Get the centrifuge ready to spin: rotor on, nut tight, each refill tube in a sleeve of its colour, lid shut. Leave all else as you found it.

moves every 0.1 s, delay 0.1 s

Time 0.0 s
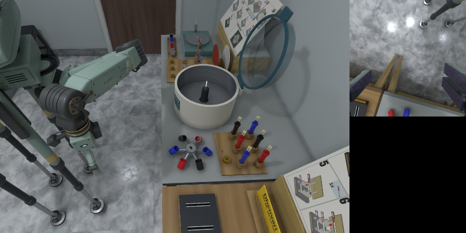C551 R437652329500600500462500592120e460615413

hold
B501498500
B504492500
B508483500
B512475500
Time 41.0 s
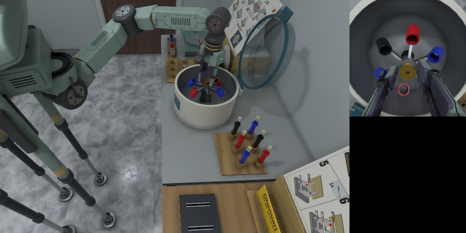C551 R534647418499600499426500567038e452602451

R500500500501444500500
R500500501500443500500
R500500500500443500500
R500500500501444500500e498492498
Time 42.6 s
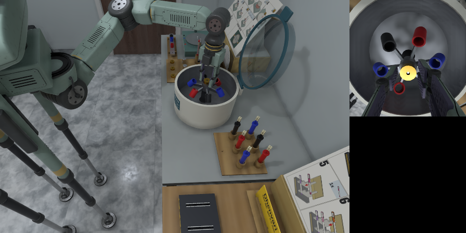C551 R534647418498600500586501449038e451594449

R500500499501444500500e500498499
R500500500501443501500e501503500
R500500500500443501500
R500500500500446500482
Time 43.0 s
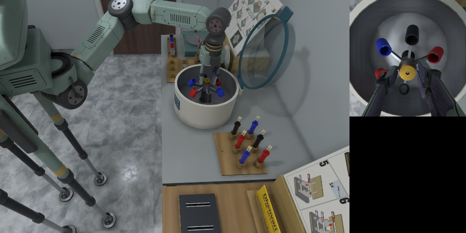C551 R534647418498600500596502529038e451594449

R500499500501463500500
R499499500501486500500
R500500500500518500500e502508503
R501500501499543500500
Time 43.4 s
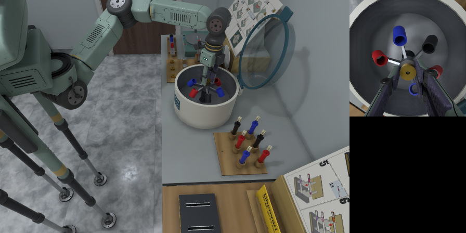C551 R534647418498600500568502574028e450591448

R501500501499555500500
R501500501499557499500
R501500501499557499490
R501500501499557499500
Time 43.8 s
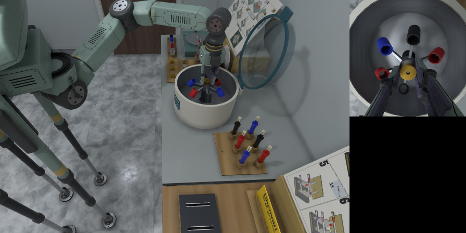C551 R534647418498600500599502512028e451597450

R501500500499557500500
R501500500499558500500
R501500500499557499500
R501500500499556499500
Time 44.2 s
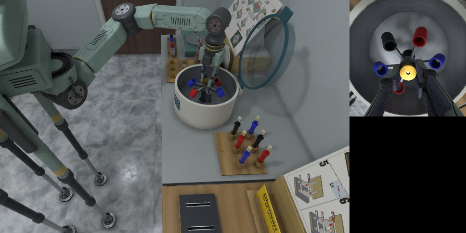C551 R534647418498600500575502434027e453601451

R501500500499556499500
R500500500498556499500e500505502
R500500500498556500500e498500501
R500500500499556500500
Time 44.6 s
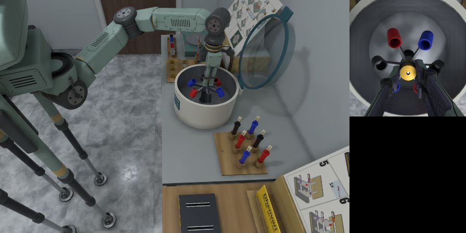C551 R534647418499600500501500400027e453605452

R500500500499556500500
R500500500499558500500e499498500
R500500500498557500500
R500501500498557500500
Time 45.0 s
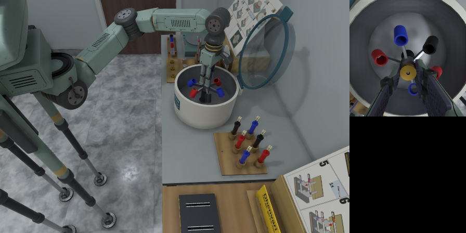C551 R534647418499600500427499431027e453605452

R500500500499556500500e502504500
R500500500499557500500e499495499
R500500500499557500500
R500500501499556500500
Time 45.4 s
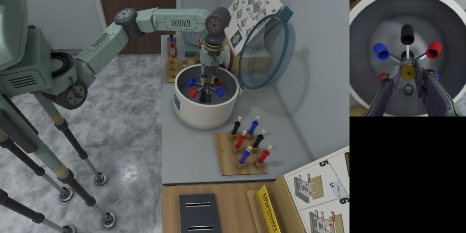C551 R534647418499600498400499508027e453605452

R500500501499556500500e499495499
R500501501499557499500
R500501501499556499500
R500501501499557499500
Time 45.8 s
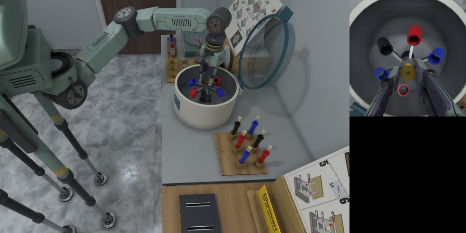C551 R534647418498600498438500579027e454605452

R500501501499557499500
R500500501499553499500
R501500501499533500500
R501500501500512500500
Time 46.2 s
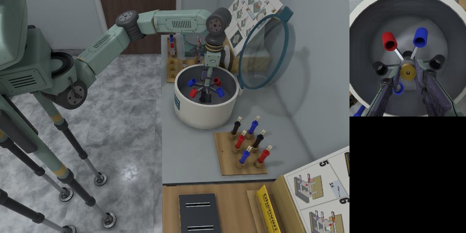C551 R534647418498600499516501599027e455608452

hold
hold
R500500500500500500500
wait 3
R500500501500502500514
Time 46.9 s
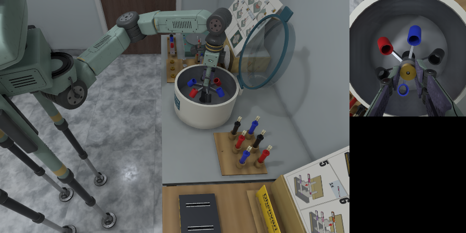C551 R534647418497600499527501596027e455609452

R500500501500501500510e496491500
R500500501500481500500e494483499
R500500500501457500500
R500500500501445500500
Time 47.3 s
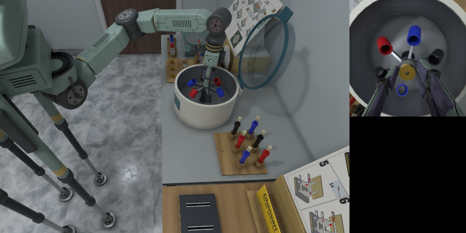C551 R534647418497600499519501598037e454605452

R500500500501443500500
R500499500501444500500
R500500500500443500500
R500500500501443500500e496494500
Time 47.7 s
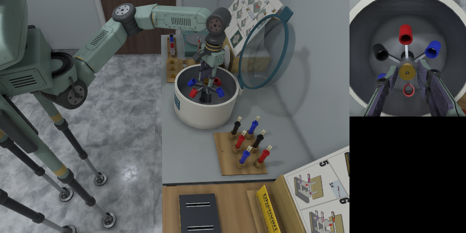C551 R534647418498600499441500581037e452601451

R500500500501443500500
R500500500501444500500
R500499500500444500500
R500500500500443500500
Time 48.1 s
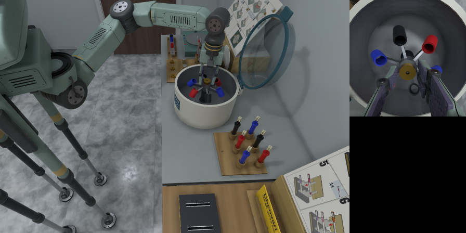C551 R534647418499600499401499510037e451597450

R500500500501443501500e498493498
R500500500501444501500e501504501
R501500500501443500500
R501501500501444500500e499498499
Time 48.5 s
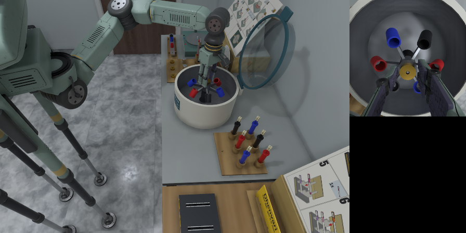C551 R534647418499600499426499433037e450595450

R500500500501443500500e500502501
R500500500500443500500
R500500501500444500500e501503501
R500500501501444501500
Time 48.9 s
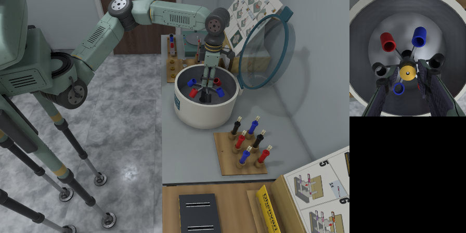C551 R534647418500600500500500400037e450594450

R500500500501444501500e501496497
R500500499501443501500e501501500
R499500499501445500500
R500500500501443500500e500498499
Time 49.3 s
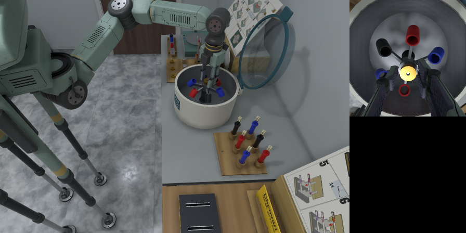C551 R534647418499600500573501432037e451594449

R500500500501442500500e502503500
R501500500501444501500
R501500500501443501500e500496498
R500499500501444500500e500502501
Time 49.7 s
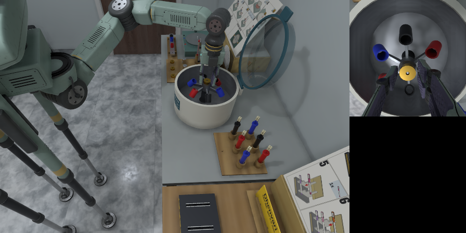C551 R534647418498600500600502509037e451594449

R499500500501447500482
R500501500500463500500
R500500500500486500500
R500500501500516500500
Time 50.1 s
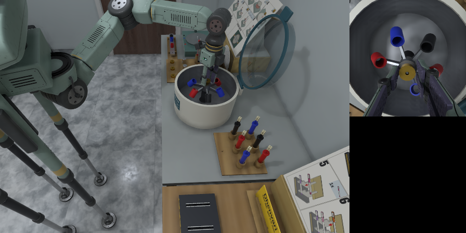C551 R534647418498600500569502572030e451593448

R500499501499540500500
R500499502499552500500
R500499502499555499500
R500499502499555499500
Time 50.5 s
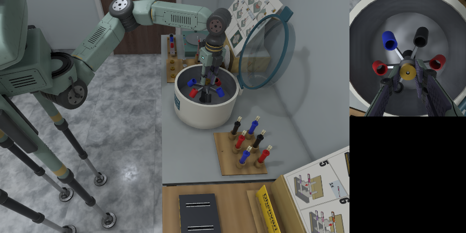C551 R534647418497600500593503536027e451596449

R500499502499555499500e501514505
R500499501500555499500
R500499501500555499500
R501499501499554499500
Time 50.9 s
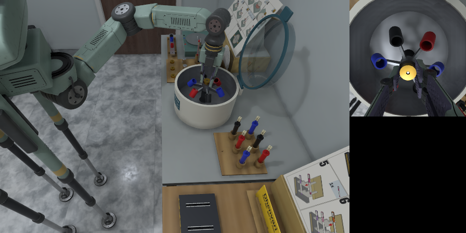C551 R534647418498600500591502458027e452601451

R501499501499554499500
R501499501499553499500
R501499501499554499500e500503501
R501499501499554500500e499498500
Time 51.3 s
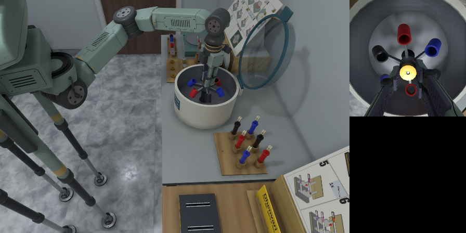C551 R534647418499600500535501406027e453605452

R501499501499553500500
R501499500499555499500
R501499500498554499500e499501501
R500499500498554500500e499495499
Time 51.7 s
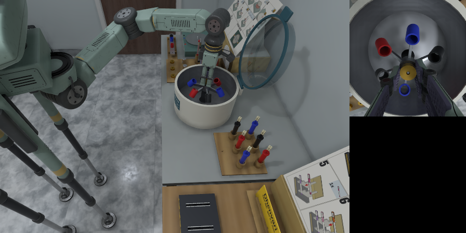C551 R534647418499600500458500409027e453606452

R500499500499554500500
R500499500499554500500
R500499500499552500490e500497499
R500499500499547500500
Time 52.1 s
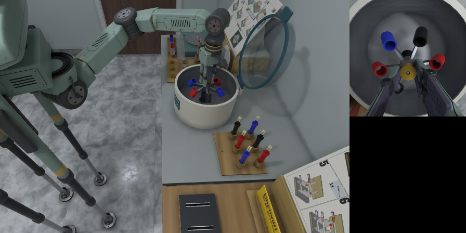C551 R534647418499600499406499466027e453606452

R500499500499541500500e500498499
R500499500499538500500
R499499500499538500500
R500499500499538499500e500498500
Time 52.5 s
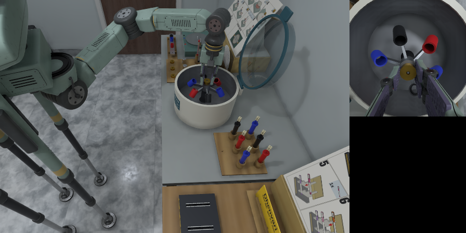C551 R534648418498600498404499527027e453605452

R500498500500538499500e498492499
R500499501500537500500
R501499501500537500500
R501499501500537499500
